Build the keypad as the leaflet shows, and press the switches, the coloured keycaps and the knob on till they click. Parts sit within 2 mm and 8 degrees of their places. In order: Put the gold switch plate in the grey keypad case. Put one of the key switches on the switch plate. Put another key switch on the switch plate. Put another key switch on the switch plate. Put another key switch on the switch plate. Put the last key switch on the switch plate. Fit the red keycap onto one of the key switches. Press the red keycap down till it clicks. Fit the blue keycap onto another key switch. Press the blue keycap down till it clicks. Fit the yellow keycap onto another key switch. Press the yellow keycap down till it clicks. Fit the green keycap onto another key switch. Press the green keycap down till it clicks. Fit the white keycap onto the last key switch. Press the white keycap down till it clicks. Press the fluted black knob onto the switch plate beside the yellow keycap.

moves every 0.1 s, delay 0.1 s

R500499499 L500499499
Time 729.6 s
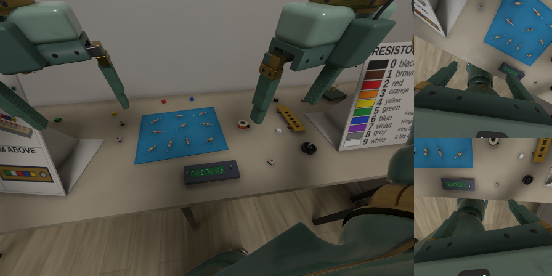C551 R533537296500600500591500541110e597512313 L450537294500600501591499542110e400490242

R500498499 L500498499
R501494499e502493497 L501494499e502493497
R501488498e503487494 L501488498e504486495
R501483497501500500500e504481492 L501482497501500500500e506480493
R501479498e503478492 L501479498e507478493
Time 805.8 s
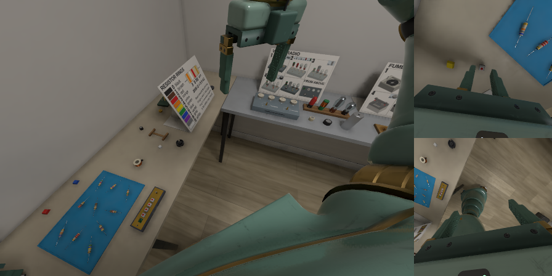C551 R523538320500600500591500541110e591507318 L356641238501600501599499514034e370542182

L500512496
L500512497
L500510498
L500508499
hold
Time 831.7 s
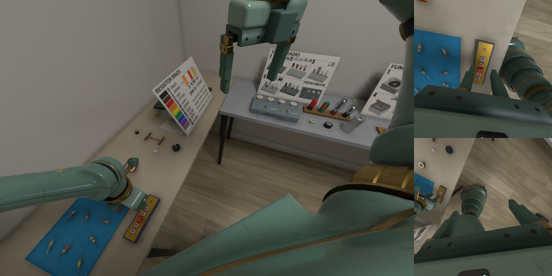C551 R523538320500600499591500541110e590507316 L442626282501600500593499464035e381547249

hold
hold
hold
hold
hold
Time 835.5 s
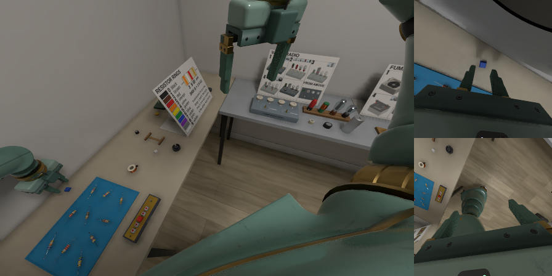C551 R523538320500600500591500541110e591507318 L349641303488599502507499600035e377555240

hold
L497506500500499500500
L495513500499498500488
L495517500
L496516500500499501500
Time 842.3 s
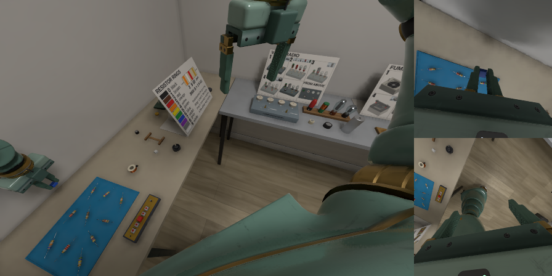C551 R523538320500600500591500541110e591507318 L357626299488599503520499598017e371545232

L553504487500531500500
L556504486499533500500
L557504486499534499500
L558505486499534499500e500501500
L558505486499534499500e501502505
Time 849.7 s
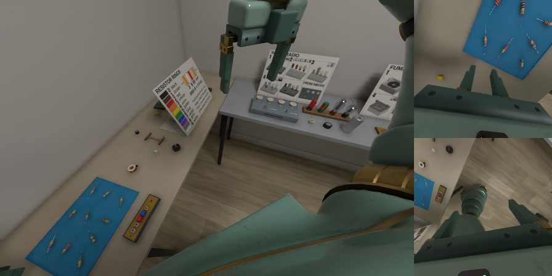C551 R523538320500600500591500541110e591507318 L363632239501599511600499495034e373540173

L446502472501494501500e504500492
L448505473500494501500e500501501
L456513477500495501500
L467519483500497500500
L481519490500498500500
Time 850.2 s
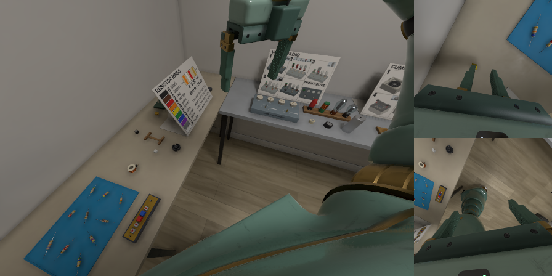C551 R523537319500600500591500541110e591507318 L336635225500599513600499505034e375539170

L492515495
L498508498
L500502500499500501500
hold
hold
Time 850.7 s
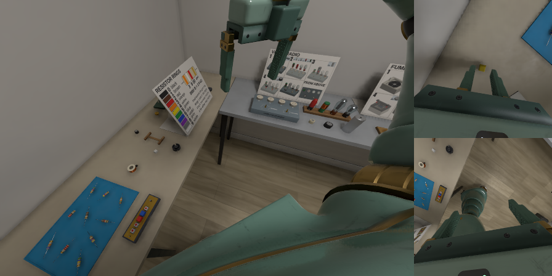C551 R523537319500600500591500541110e591507318 L333640223500599512600499507034e373541175

hold
L501507499500501500500
L501514498500503500488
L500517499500503500500
L500516500500502500500
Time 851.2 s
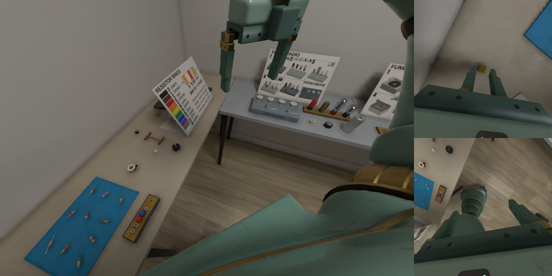C551 R523537319500600500591500541110e591507318 L333644223500599512600499504022e372542177

L500514500
L500511500
L500506500
hold
L501501499
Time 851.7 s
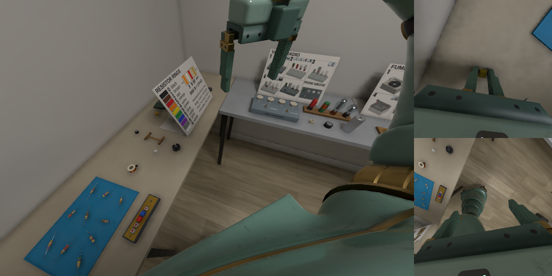C551 R523537319500600500591500541110e591507318 L333650223500599512600499503022e370544182

L501501499500500500492
hold
hold
hold
L500501499
L500497499500500500496
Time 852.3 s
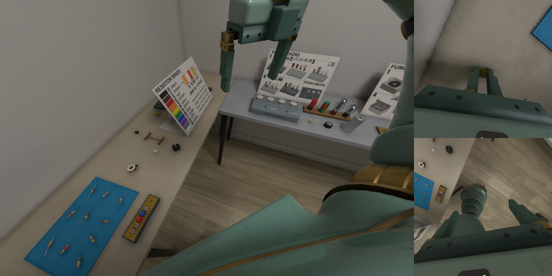C551 R523537319500600500591500541110e591507318 L333649223500599512600499503017e370544181

L500491499
L500483500
L500478500
L501481500
L501488500
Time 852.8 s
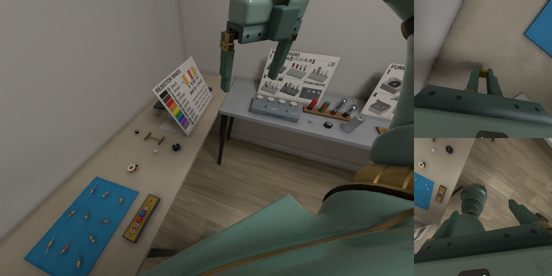C551 R523537319500600500591500541110e591507318 L333642223500599512600500503017e372542177

L500494500
hold
hold
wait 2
L502493501
L507485504500501500500
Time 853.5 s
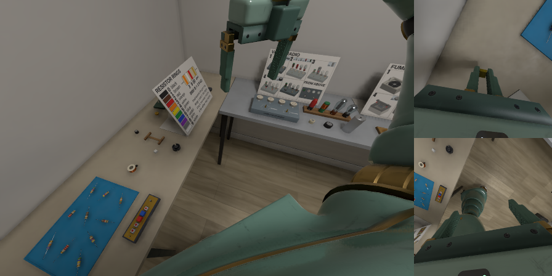C551 R523537319500600500591500541110e591507318 L333640223500599512600499503017e373541175

L521480511500502500500
L535480519500503500500
L545486525500505499500
L550494529500506499500
L552498530500505499500
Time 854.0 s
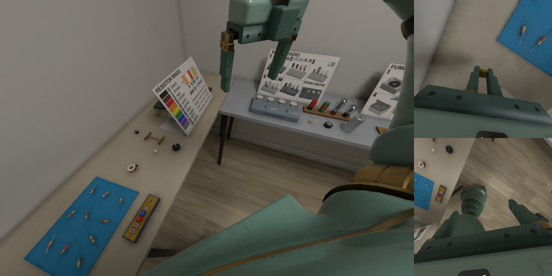C551 R523537319500600500591500541110e591507318 L346631230500599512600500498017e375538169

L553499531501505499500
L554499531501506500500
L554500530500506500500
L553500529500505499500e489506530
L553500528500505499500e489506535
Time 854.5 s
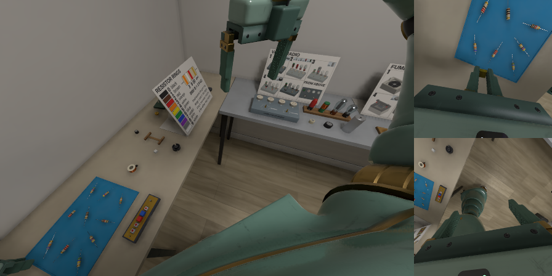C551 R523537319500600500591500541110e591507318 L375631247501599512599500488017e372540177

L552499529500505500500e489507541
L552500529500505500500
L552500530500506499500
L552501530500506499500
L552500529500505500500
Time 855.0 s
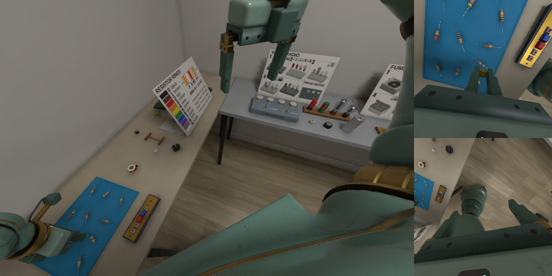C551 R523538320500600500591500541110e591507318 L403632262503599512598499478017e367546201

L553500529501505500500
L553500529501505499500
L551501529500505499500
L544506525500505500500
L535511520500504500500
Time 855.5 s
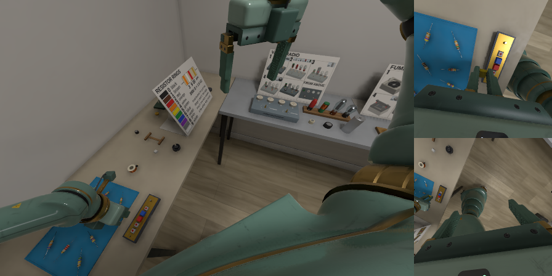C551 R523538320500600500591500541110e591507318 L431632278504599511595499469017e373553233

L522512512e516509523
L511510506501501499500e509506511
L504506501
hold
hold
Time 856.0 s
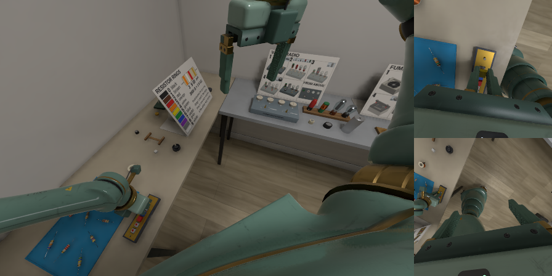C551 R523538320500600500591500541110e591507318 L443638285505599511594499465017e381558246

hold
L500500500
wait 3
L500505499
L499510499
L500511500
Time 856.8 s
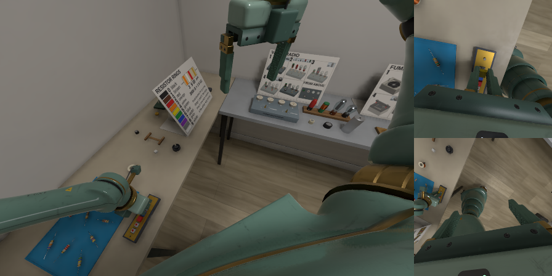C551 R523538320500600500591500541110e591507318 L442639285505599511594499465017e381558245

L500509500
L500506499
L500503499
L500502500
hold
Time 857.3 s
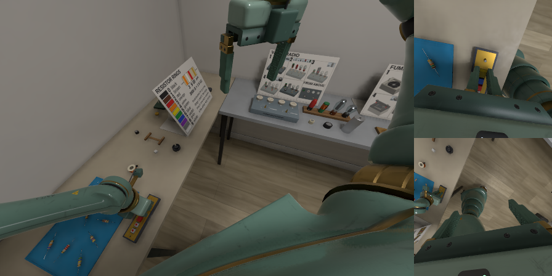C551 R523538320500600500591500541110e591507318 L442643285505599512594499465017e381561245

L500501500
L500501500
L500502500
L500502500
L500502500
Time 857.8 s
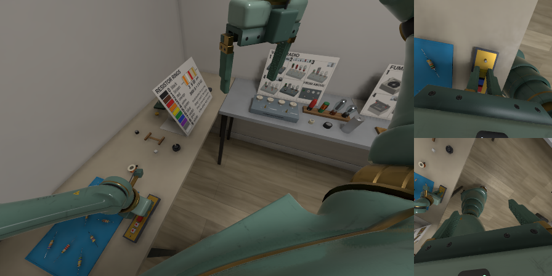C551 R523538320500600500591500541110e591507318 L442644285505599511594499465017e382561245

hold
hold
L500500500500500500514
L500500500500500500507
hold
L501500500
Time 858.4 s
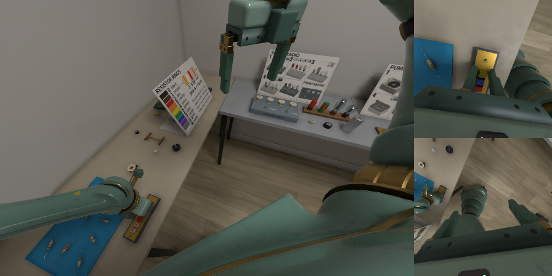C551 R523538320500600500591500541110e591507318 L442644284505599511594499465024e382562245

L500498498
L498494495498500501500
L498491495497500502500
L500491497495500502500
L501494499494500502500
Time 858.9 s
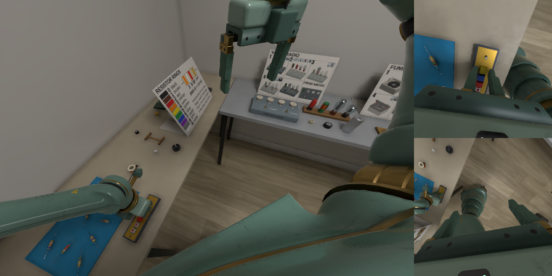C551 R523538320500600500591500541110e591507318 L442642283503600508594500465024e381560246

L501498500494500502500
L500501500495500502483
L500502500
L500504500
L500506500
